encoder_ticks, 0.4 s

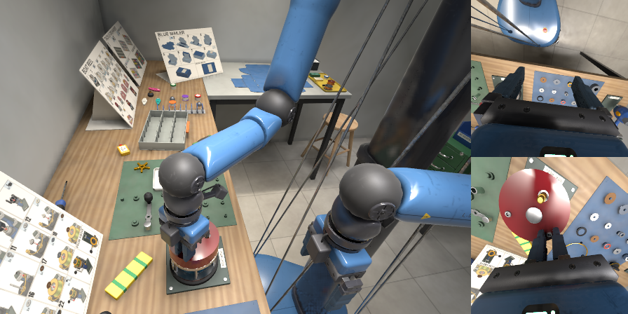R joints -42 12 83 0 -95 2, 404 73 130, 0 0 -100, -64 77 0, 16. L joints -10 -47 141 0 -94 10, 159 202 192, 0 0 -100, 0 100 0, 94. Torso joints 845. Base. Camera 407 399 645, -22 -76 -61, -97 21 9
1572,2189,2994,2046,963,2071,16,1934,1515,3649,2048,979,2162,94,845,0,0,2048

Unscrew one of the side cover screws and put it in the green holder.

1571,2189,2995,2046,959,2632,16,1934,1515,3649,2048,979,2162,94,845,0,0,2048
